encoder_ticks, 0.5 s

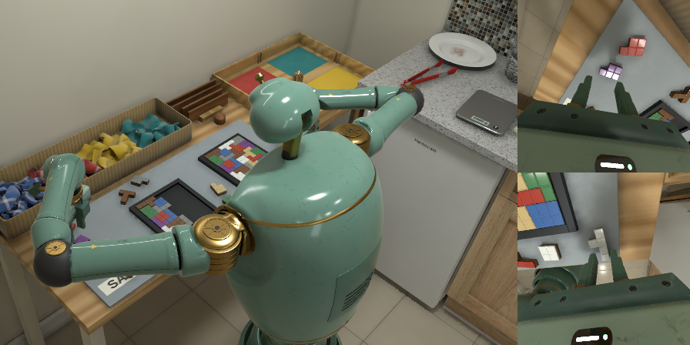R joints 97 94 -94 137 -127 99 7, 339 -378 50, 0 1 -100, 11 -99 -1, 24. L joints 107 62 -96 103 124 -106 98, 509 339 86, 0 0 -100, 40 -92 0, 42. Torso joints 224. Base. Camera -439 812 1215, 46 -59 -67, -73 -67 9
3150,3112,983,3602,600,3177,2123,24,3263,2757,960,3224,3464,844,3164,42,224,0,0,2048

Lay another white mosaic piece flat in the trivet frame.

3140,3110,975,3600,593,3160,2133,24,3263,2757,960,3224,3464,844,3164,42,224,0,0,2048
